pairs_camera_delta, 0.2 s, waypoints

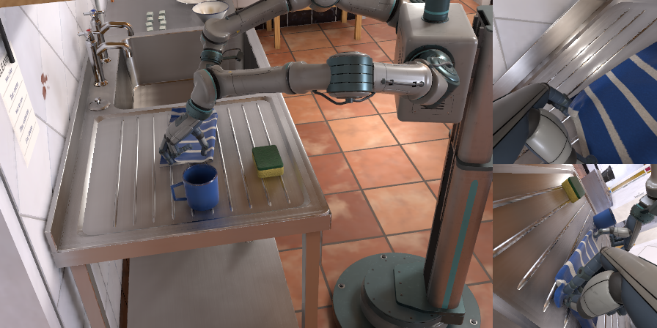R -118 -162 1606, -28 82 50, 11 54 -84, 0, tips 13 40 123, 24 49 119, 5 51 125, -8 28 64, -17 31 56. L -155 -24 1415, 17 79 59, 98 -21 0, 72, tips 15 -4 122, 24 -91 122, 6 -91 123, -8 -32 78, -18 -32 70. Camera 1720, -5 -81 -59

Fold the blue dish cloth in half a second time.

R: position x=+0 y=+1 z=+0 thumb thumb_x=+3 thumb_y=+21 thumb_z=-9 index index_x=-2 index_y=-5 index_z=-2 middle middle_x=+0 middle_y=-12 middle_z=-6 ring ring_x=+0 ring_y=+0 ring_z=-1 little little_x=+1 little_y=+0 little_z=+1 | L: position x=+4 y=+0 z=+1 rotation rx=+0.1 ry=-1.2 rz=+1.6 grip=-1 thumb thumb_x=+0 thumb_y=+1 thumb_z=-1 index index_x=+0 index_y=+0 index_z=+0 middle middle_x=+0 middle_y=-1 middle_z=+0 ring ring_x=+0 ring_y=+0 ring_z=+0 little little_x=+0 little_y=+0 little_z=+0
